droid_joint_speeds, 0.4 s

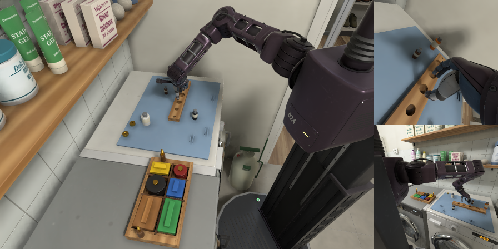R joints 103 79 -140 97 60 -80 142, 330 -520 921, 0 1 -100, -38 -92 0, 43, tips 13 12 105, 19 67 105, 5 67 106, -8 33 55, -18 33 50. Torso joints 754. Base. Camera 520 323 1603, -18 -67 -72, -96 27 -1

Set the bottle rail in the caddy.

[-0.11, 0.00, 0.00, -0.12, 0.04, 0.10, 0.05, 0.47, 0.000, 0.000, 0.000, 0.000, 0.000, 0.000, 0.000, 0.000, 0.000, 0.000, 0.000, 0.000, 0.000, 0.000, 0.000, 0.000, 0.000, 0.000, 0.000]
